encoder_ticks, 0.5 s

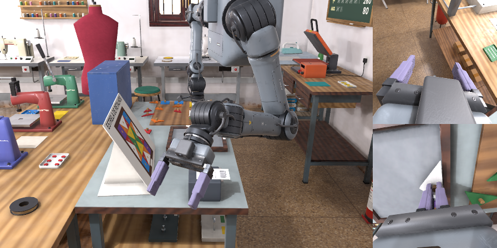R joints -4 93 -79 125 -8 -32 -78, 72 -422 891, 0 -1 -100, -11 -99 1, 11. L joints -23 -5 42 135 -1 -65 16, 306 563 1096, 49 59 -64, 77 -64 0, 94. Torso joints 594. Base. Camera 372 1196 1489, -14 -93 -34, -99 15 0
2005,3100,1148,3467,1952,1679,1155,11,1784,1988,2524,3581,2037,1313,2228,94,594,0,0,2048

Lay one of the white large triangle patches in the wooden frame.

2002,3075,1147,3436,1956,1684,1148,0,1783,1988,2523,3581,2037,1313,2227,94,594,0,0,2048
